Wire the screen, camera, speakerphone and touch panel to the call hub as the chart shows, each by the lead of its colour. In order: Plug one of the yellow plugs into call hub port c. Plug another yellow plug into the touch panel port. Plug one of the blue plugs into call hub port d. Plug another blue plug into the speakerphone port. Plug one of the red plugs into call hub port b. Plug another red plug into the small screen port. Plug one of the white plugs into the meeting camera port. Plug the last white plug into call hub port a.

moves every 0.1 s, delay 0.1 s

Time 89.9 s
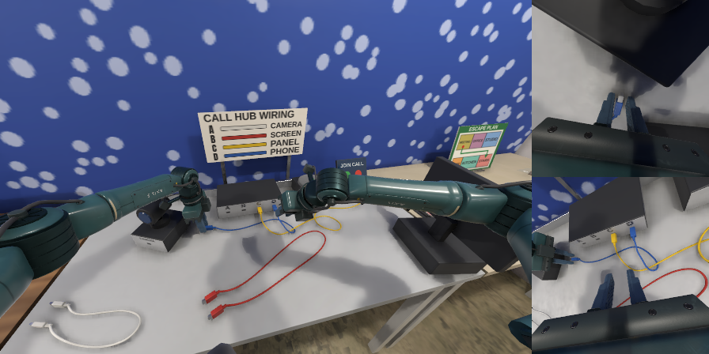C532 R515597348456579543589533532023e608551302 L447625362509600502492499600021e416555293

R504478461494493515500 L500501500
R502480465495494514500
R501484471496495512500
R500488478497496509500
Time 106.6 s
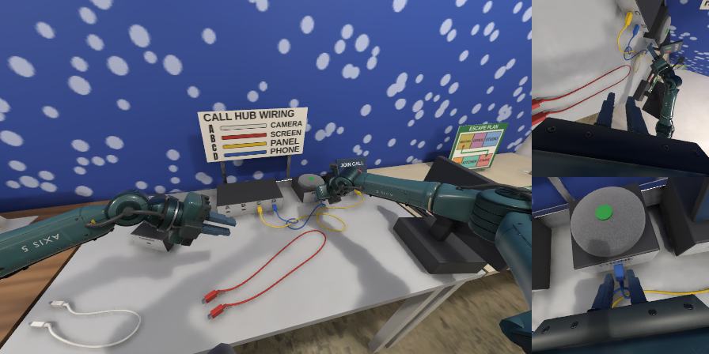C532 R559619394485583554597501526023e606554303 L480588328578556528550418526021e381558264

R508466477499501500500 L496503495490486502500
R512463477499502500500 L495504494489484503500
R515463479498503500500 L494504494490484503500
R518464480498504500500 L495504495490484503500
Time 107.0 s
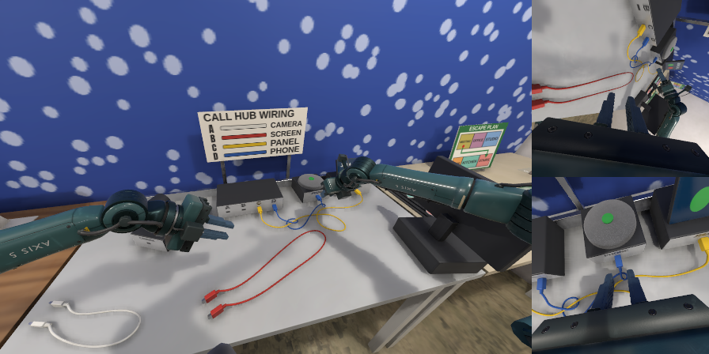C532 R563605385485583554597501524023e614549296 L479589326569563535546424545021e380554264

R519464479498504500500 L495504495489484503500
R519464479498505500500 L495503494489484502500
R519463479497505500522 L495503493489484502500
R519463479497505500500 L495504494489484503500
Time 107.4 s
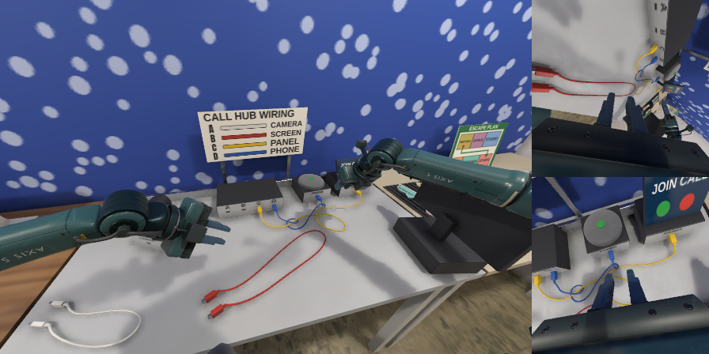C532 R570590376489584553598502518023e621545288 L477590324558571540536434566021e380552264

R519464479498505500500 L495504494490484503500
R520464479498505499500 L495504493490484503500
R521463479498505499500 L494504493489484503500
R521465479497505500500 L495504493489485502500
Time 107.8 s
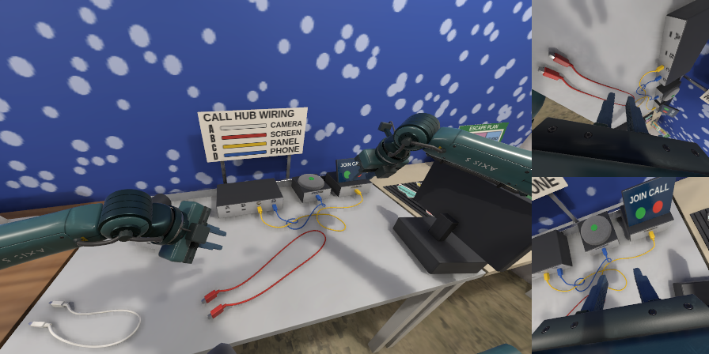C532 R578574367493585551599502511045e625542281 L474592322545579541521446582021e382550267

R523467478498504500500 L496503493490485502500e506493508
R525471477498503500500 L496503492490484503500
R529475475499503500500 L495504492489484503500
R532481475499502500500 L495505492489484503500
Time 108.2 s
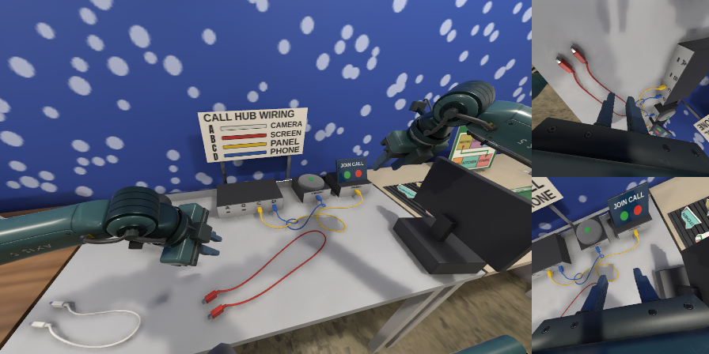C532 R588561358496587549600502505045e629540274 L473594319534587537502460592021e384548270

R534484476 L495504492490484503500
R536487477 L496505491490485503500
R537488478 L495506491489485503500
R538489478e505509478 L495506491489484502500
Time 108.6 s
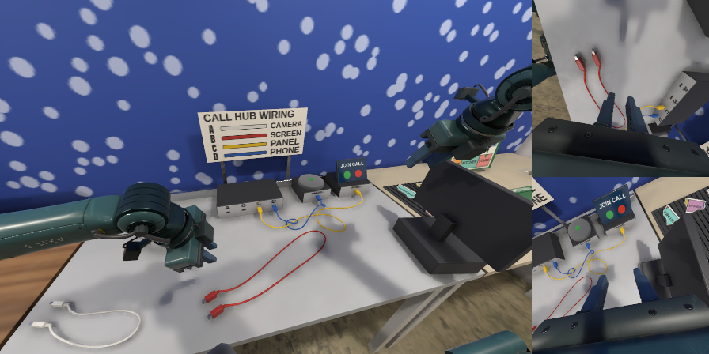C532 R602553347497587549600502503045e632542262 L470596316522593530482474595021e387547274

R538489477 L494506491490484502500e505497505
R538490477e503509481 L495507490490484503500
R538491479 L495508489489485503500
R540499484 L495513488489485503500
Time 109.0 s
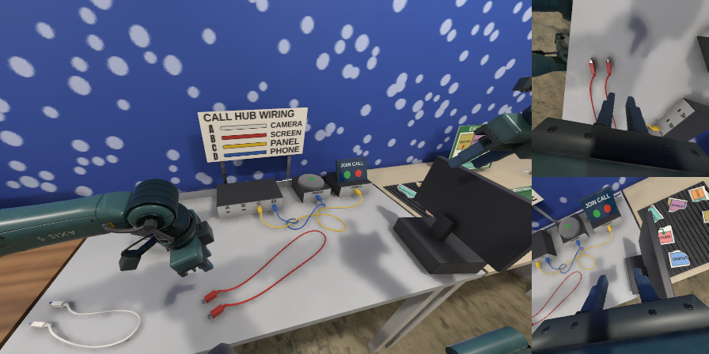C532 R618548338496587549600502503045e634545253 L468598312513597519461487591021e390546276

R540504490 L495516488490485503500
R532514499 L496524486493490502500
R521520508e499504496 L496529487497495501500
R512519510 L496527491499498500500
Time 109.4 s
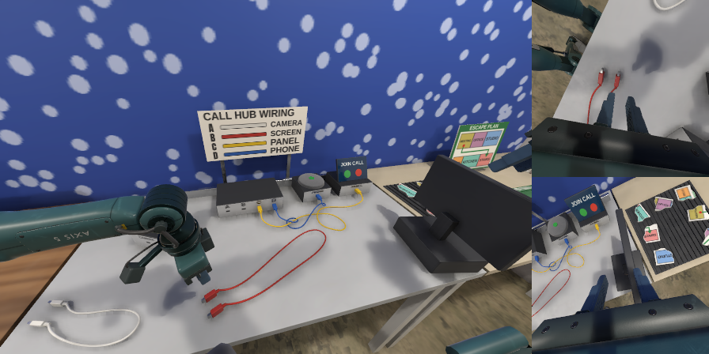C532 R634549333496587549600503503045e634546247 L466604307507600507444498583021e391549277

R508512507 L498519494
R504507503 L499509497
R501502501
hold
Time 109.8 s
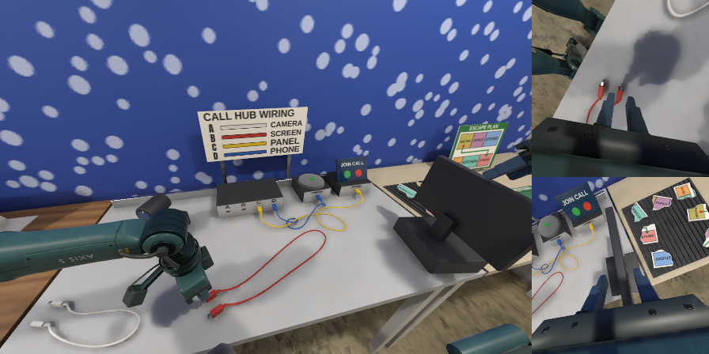C532 R638555336497587549600502503045e634547246 L465613304507600506442499582021e390553276

hold
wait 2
R499499501
hold
hold
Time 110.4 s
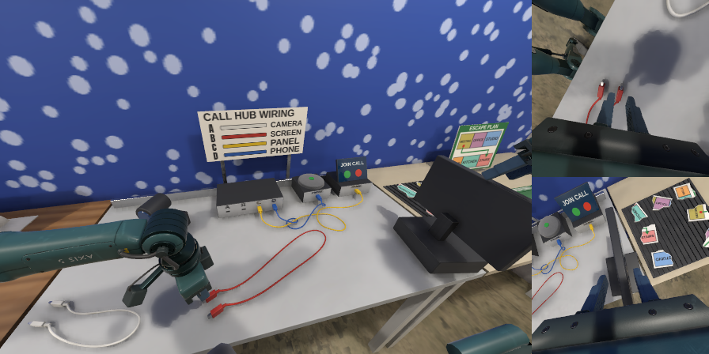C532 R637555336497587549600502503045e634547246 L465613304507600506442499582021e390553276

hold
R501505503
R501511506
R501518510
R501521512
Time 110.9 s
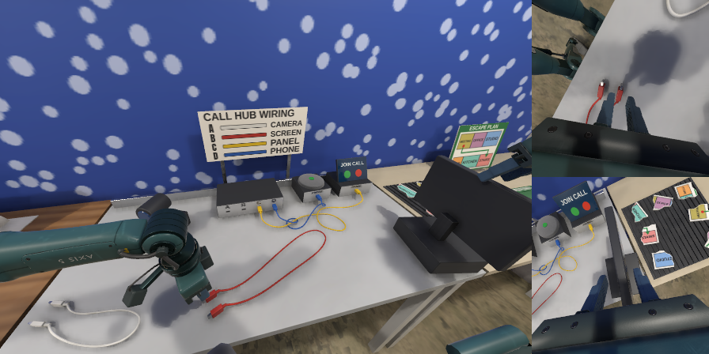C532 R638558338497587549600502503045e634547247 L465613304507600506442499582021e390553276

R500520512
R499517510
R499513507
R500509505
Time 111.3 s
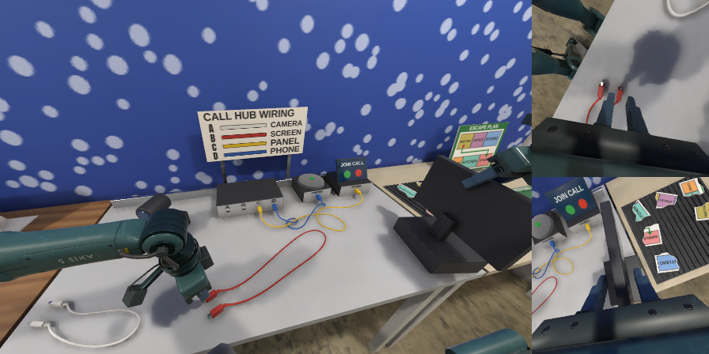C532 R638566343497587549600502503045e634547247 L465613304507600506442499582021e390553276

R500504503
hold
hold
hold
R500500500500500500460
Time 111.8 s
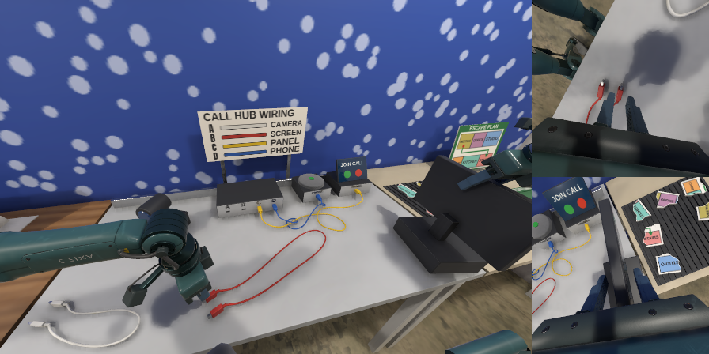C532 R638568344497587549600502503045e634547247 L465613304507600506442499582021e390553276

R500500500500500500460
R500500500500500500460
R500500500500500500467
hold
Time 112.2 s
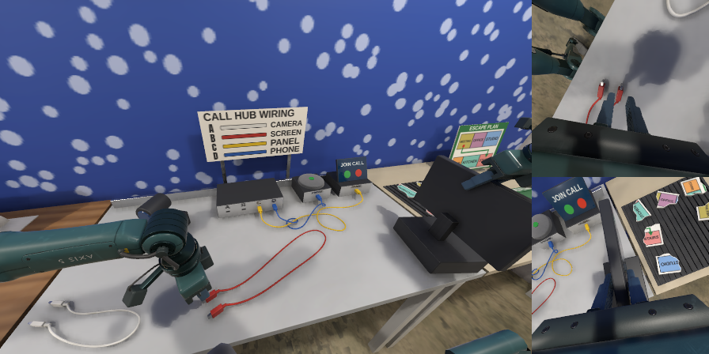C532 R638568344497587549600502503020e634547247 L465613304507600506442499582021e390553276

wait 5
R499498499
R499495499
R499492499
R499487499
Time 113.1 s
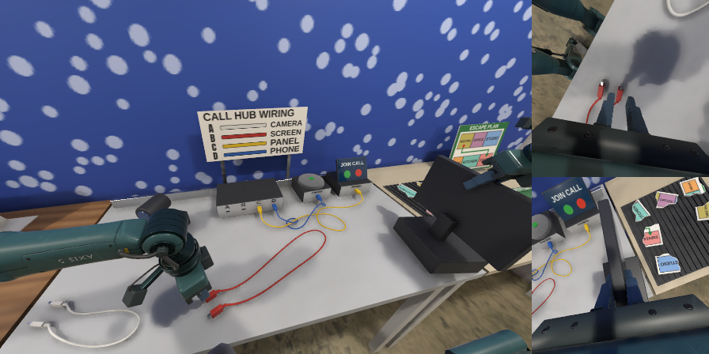C532 R638568344497587549600502503018e634547247 L465613304507600506442499582021e390553275

R499484499
R498481500500500500500
R497481500
R497478497
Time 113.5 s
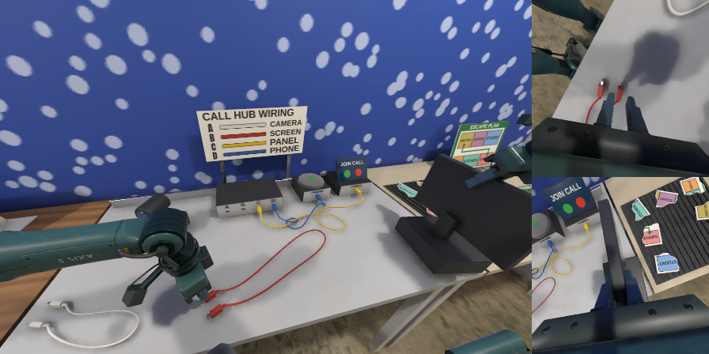C532 R638566343497588547600502503018e633546248 L465613304506600506442499582021e389553275

R497481497502503501500
R495485498501506500500
R492490502501508500500
R491490504501510501500
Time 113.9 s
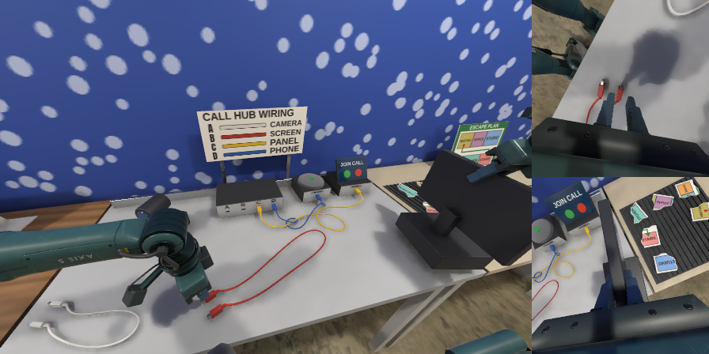C532 R637563344500588548600501498018e634546249 L465613304506600506442499582021e389553275

R490489504500511501500
R490489504500511501500
R490490504500511500500
R490490504501512500500
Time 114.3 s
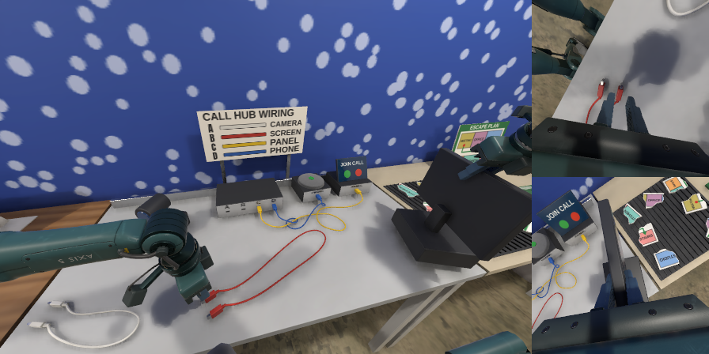C532 R633563346507588547598502482018e633545252 L465613304506600506442499582021e389553275

R490490504501512500500
R489489503501511501500
R489489503501511501500
R489489503501511501500
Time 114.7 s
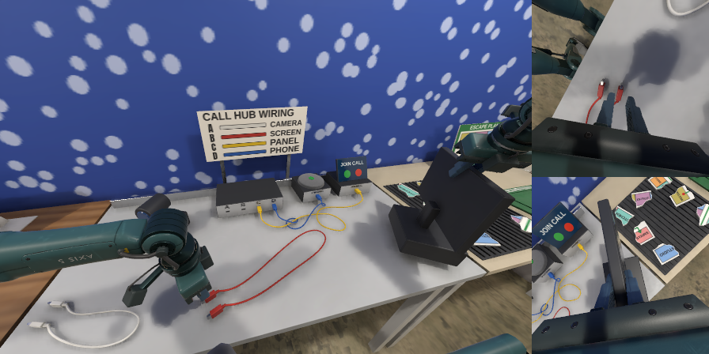C532 R630563349516588546593502464018e633543257 L465613304506600506442499582021e389553275

R490490504500511500500
R489490504500511500500
R490490503501512500500
R490490503502512501500
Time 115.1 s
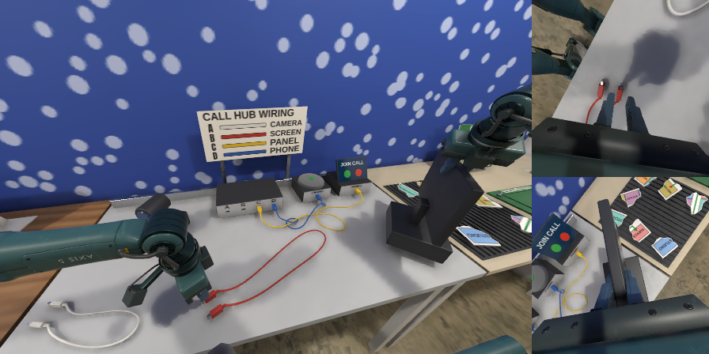C532 R626563352524588541586501449018e631542263 L465613304506600506442499582021e389553275

R489490503501511501500
R488491503500511501500e495493515
R489491502500511500500
R489490503501512500500
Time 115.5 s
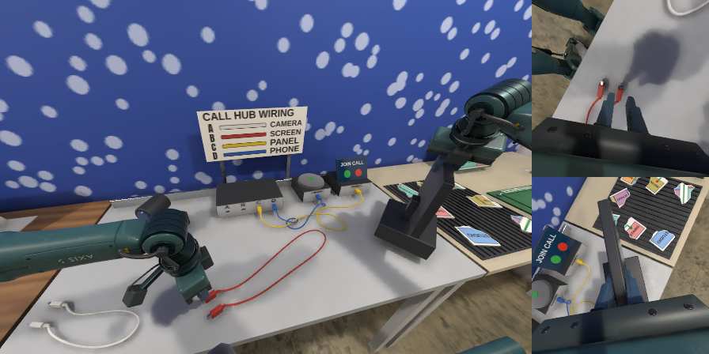C532 R622563354530588537575502434018e629541269 L465613303506600506442499582021e389553275

R489490503501512500500
R488489504501512501500
R488489504501511501500e491492516
R489490503501511500500
